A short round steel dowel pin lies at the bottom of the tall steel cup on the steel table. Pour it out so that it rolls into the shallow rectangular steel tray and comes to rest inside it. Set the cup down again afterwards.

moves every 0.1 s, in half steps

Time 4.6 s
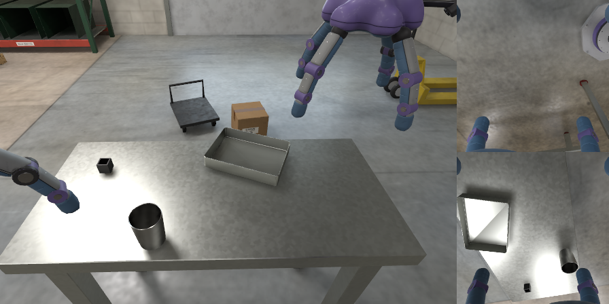C539 R552554357500600500414500448195t500390679i609500679m500609679r391500679 L428562286500600500585500552195t500610679i610500679m500390679r390500679

hold
R499500502
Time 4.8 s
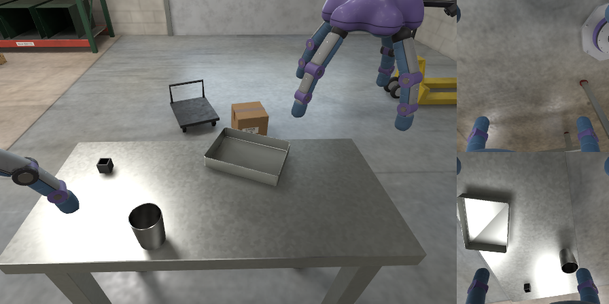C539 R552554357500600500414500448195t500390679i609500679m500609679r391500679 L428562286500600500585500552195t500610679i610500679m500390679r390500679

R493502507499498504500
R483504517499498512500
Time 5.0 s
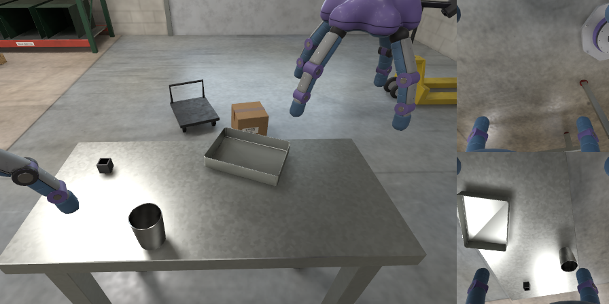C539 R551554357498600499415498447195t500390679i609500679m500609679r391500679 L428562285500600500585500552195t500610679i610500679m500390679r390500679

R474504530500498517500
R464506541500496524500
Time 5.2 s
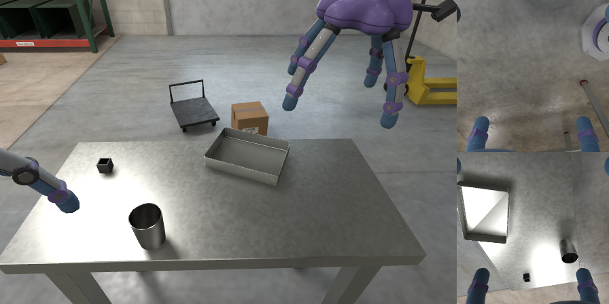C539 R548555361491600499416492447195t500390679i609500679m500609679r391500679 L428562286500600500585500552195t500610679i610500679m500390679r390500679

R456506552501494530500
R449506565502496536500
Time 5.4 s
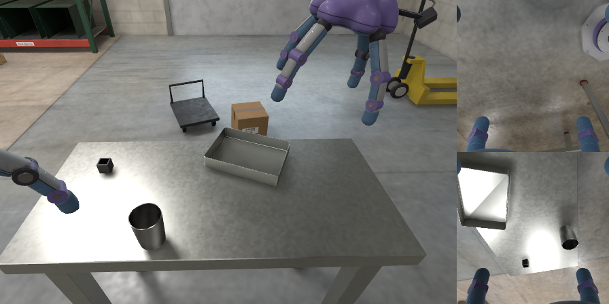C539 R543555367479598499418482445195t500390679i609500679m500609679r391500679 L428562286500600500585500552195t500610679i610500679m500390679r390500679

R447504575504498540500
R448502583506500543500
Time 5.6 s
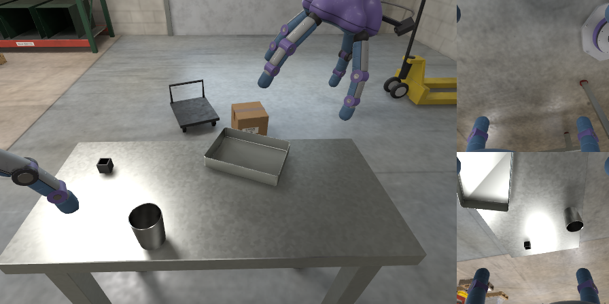C539 R537556375466594500422472444195t500390679i609500679m500609679r391500679 L428562286500600500585500552195t500610679i610500679m500390679r390500679

R451502593509502546500
R457502599512506545500
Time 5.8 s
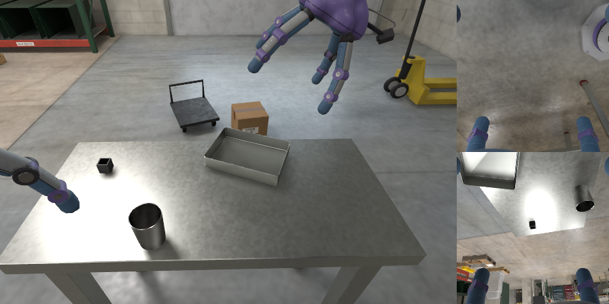C539 R532556385451587504427461444195t500390679i609500679m500609679r391500679 L428562286500600500585500552195t500610679i610500679m500390679r390500679

R464500602513510544500
R474500602514512539500
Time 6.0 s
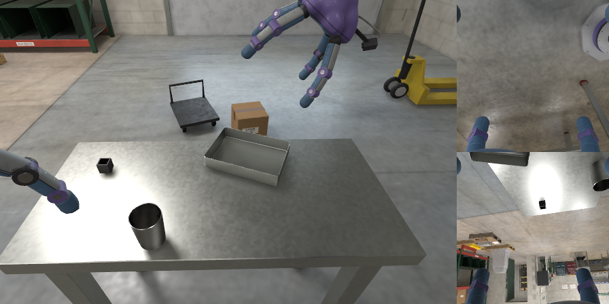C539 R528555396439579509432453444195t500390679i609500679m500609679r391500679 L428562286500600500585500552195t500610679i610500679m500390679r390500679

R482504598513512536500
R491504589514514532500
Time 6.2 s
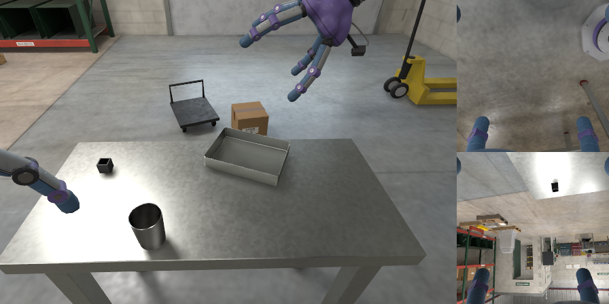C539 R527556406430570515435447445195t500390679i609500679m500609679r391500679 L428562286500600500585500552195t500610679i610500679m500390679r390500679

R498506579511514525500
R503506566511514520500
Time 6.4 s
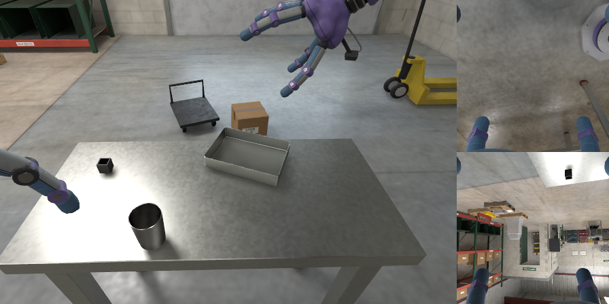C539 R527556414426563521437444446195t500390679i609500679m500609679r391500679 L428562286500600500585500552195t500610679i610500679m500390679r390500679

R504506550510512514500
R504504532506508509500
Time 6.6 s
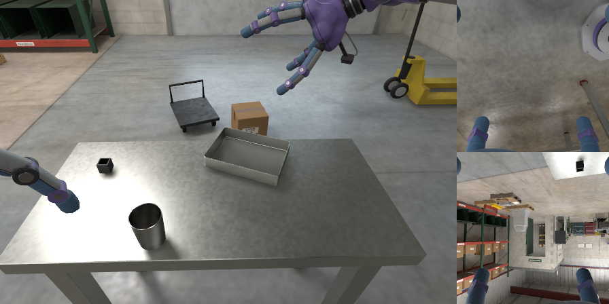C539 R528556419424560526438443446195t500390679i609500679m500609679r391500679 L428562286500600500585500552195t500610679i610500679m500390679r390500679

hold
hold
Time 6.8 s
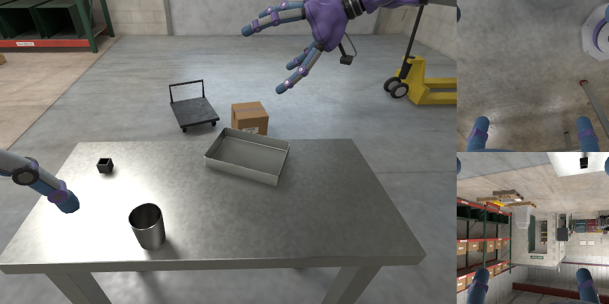C539 R528557420423558526438443447195t500390679i609500679m500609679r391500679 L428562286500600500585500552195t500610679i610500679m500390679r390500679

R499500502
hold
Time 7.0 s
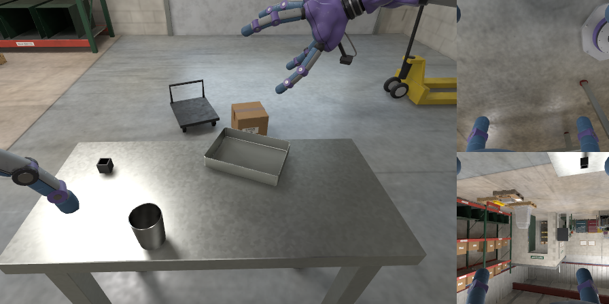C539 R528556420423558527438443447195t500390679i609500679m500609679r391500679 L428562286500600500585500552195t500610679i610500679m500390679r390500679

hold
R498500499
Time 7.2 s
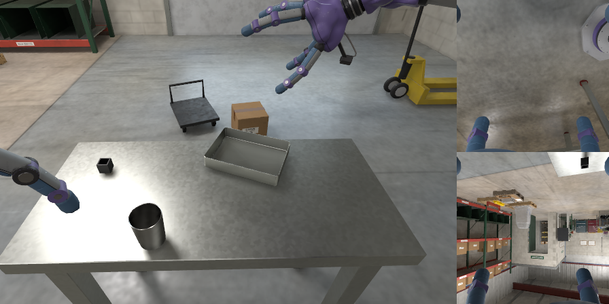C539 R528557420423558527438443447195t500390679i609500679m500609679r391500679 L428562286500600500585500552195t500610679i610500679m500390679r390500679

R497500498500500503500
R496500499
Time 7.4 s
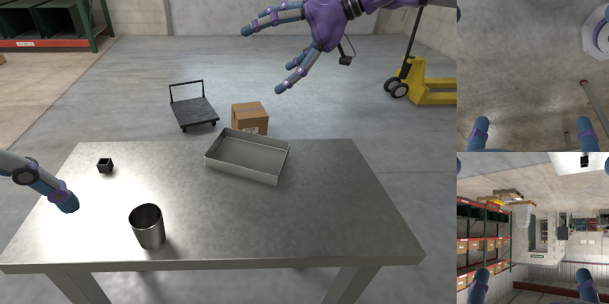C539 R528557420423558527438442446195t500390679i609500679m500609679r391500679 L428562286500600500585500552195t500610679i610500679m500390679r390500679

R494500498499498504500
R490500497499498509500
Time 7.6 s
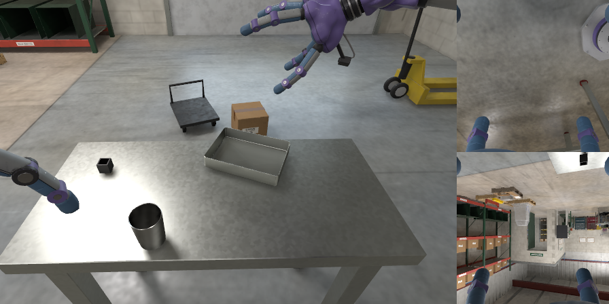C539 R527556420421556526440441446195t500390679i609500679m500609679r391500679 L428562286500600500585500552195t500610679i610500679m500390679r390500679

R487502498499500512500
R483500496498500513500
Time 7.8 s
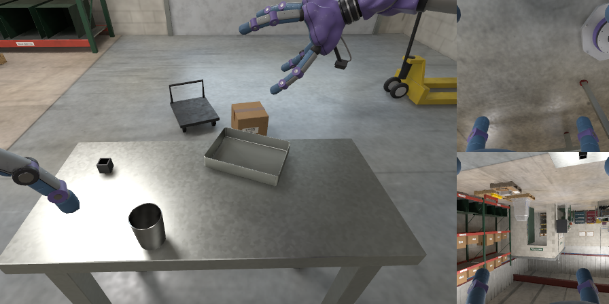C539 R525556419419553526442438446195t500390679i609500679m500609679r391500679 L428562286500600500585500552195t500610679i610500679m500390679r390500679

R482500494497498515500
R480502498497498518500
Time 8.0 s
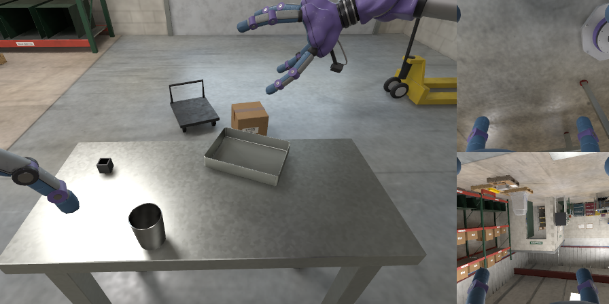C539 R523556419416548525447434447195t500390679i609500679m500609679r391500679 L428562286500600500585500552195t500610679i610500679m500390679r390500679

R480502498499500519500
R477500498498502520500
